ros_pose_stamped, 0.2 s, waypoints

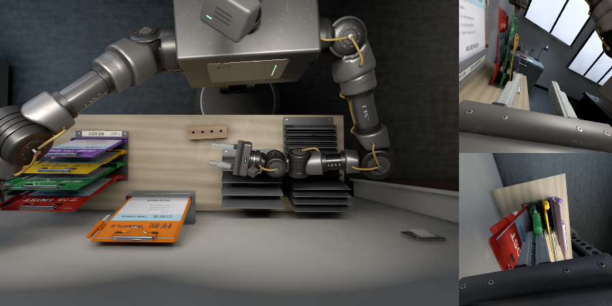R 424 -744 1214, -20 -4 -98, -98 6 20, 3. L 354 -116 1117, -21 -98 2, -94 21 26, 50. Base. Camera 391 -56 2106, -4 -1 -100, 6 100 -1
right_pose: {position: {x: 0.4243, y: -0.7436, z: 1.2144}, orientation: {x: 0.685, y: -0.722, z: -0.055, w: 0.088}}
right_gripper: {position: 0.0032}
left_pose: {position: {x: 0.3542, y: -0.1164, z: 1.1165}, orientation: {x: 0.507, y: -0.484, z: 0.370, w: 0.609}}
left_gripper: {position: 0.0503}
base: {forward: 0.0000, left: 0.0000, turn_left: 0.000}

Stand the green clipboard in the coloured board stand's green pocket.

right_pose: {position: {x: 0.4244, y: -0.7444, z: 1.2091}, orientation: {x: 0.683, y: -0.723, z: -0.040, w: 0.097}}
right_gripper: {position: 0.0002}
left_pose: {position: {x: 0.3542, y: -0.1158, z: 1.1166}, orientation: {x: 0.507, y: -0.484, z: 0.371, w: 0.610}}
